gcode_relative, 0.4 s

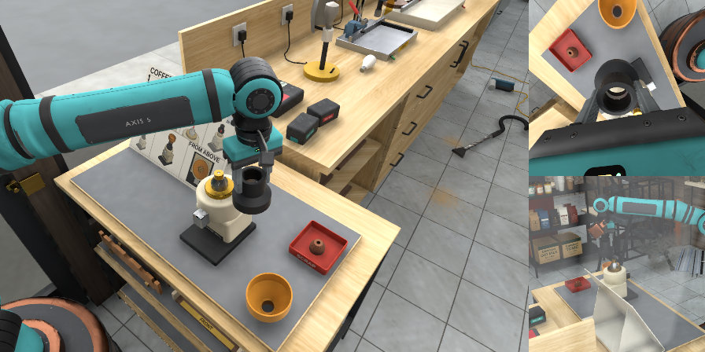R 529 -540 290, 0 0 -100, -84 55 0, 57. Camera 60 -781 807, 66 30 -69, 45 -89 4

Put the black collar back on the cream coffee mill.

G91 G1 X16.1 Y55.7 Z26.8 A0.4 B0.3 C32.4 S47.6
